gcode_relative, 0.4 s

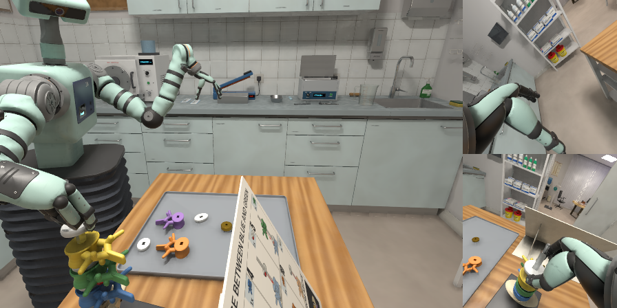R 268 -668 1096, 15 38 -91, 90 -43 -2, 15, tips 13 20 105, 13 60 105, 6 37 57. L 535 167 1109, 0 0 -100, -100 0 0, 81, tips 13 10 103, 18 -89 104, 3 -90 105. Base. Camera 417 -988 1305, 17 91 -37, 98 -19 -1

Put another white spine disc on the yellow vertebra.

T1 G91 G1 X0.2 Y-0.3 Z-10.1 A0.0 B0.0 C0.0 S0.8
